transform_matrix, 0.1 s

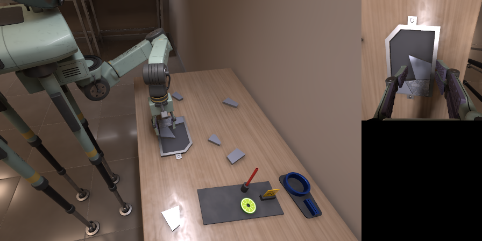R 411 -312 71, 5 -10 -99, -95 29 -8, 58. Base. Camera 181 -772 650, 38 57 -72, 84 -54 2
matrix: -0.300 -0.953 0.052 0.411 -0.951 0.294 -0.096 -0.312 0.076 -0.078 -0.994 0.071; gripper: 0.058
base: 0.000 0.000 0.000

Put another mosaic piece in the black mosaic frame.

matrix: -0.247 -0.964 0.102 0.384 -0.947 0.218 -0.237 -0.358 0.207 -0.155 -0.966 0.076; gripper: 0.085
